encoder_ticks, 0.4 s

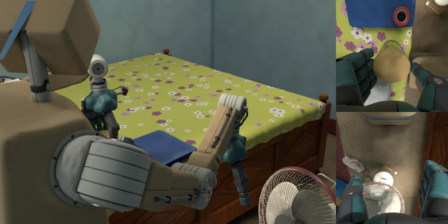R joints 63 -11 60 3 -116 -63, 605 25 126, -12 0 -99, 1 100 0, 156, tips 0 -96 181, 43 93 184, 14 93 184, -14 93 184, -43 93 184. L joints 15 75 107 77 -100 111, 448 490 188, 1 -1 -100, 0 -100 1, 91, tips 0 60 180, 43 -57 184, 14 -57 184, -14 -57 184, -43 -57 184. Torso joints 284. Camera -193 -744 854, 56 73 -39, 79 -62 -3
2766,1924,2725,2086,723,1329,156,0,-96,181,43,93,184,14,93,184,-14,93,184,-43,93,184,2222,2896,3268,2929,908,3314,91,0,60,180,43,-57,184,14,-57,184,-14,-57,184,-43,-57,184,284

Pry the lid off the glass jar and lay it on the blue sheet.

2766,1924,2725,2087,723,1328,156,0,-96,181,43,93,184,14,93,184,-14,93,184,-43,93,184,2228,2914,3265,2955,908,3316,76,0,34,178,43,-46,183,14,-45,183,-14,-45,183,-43,-46,183,284
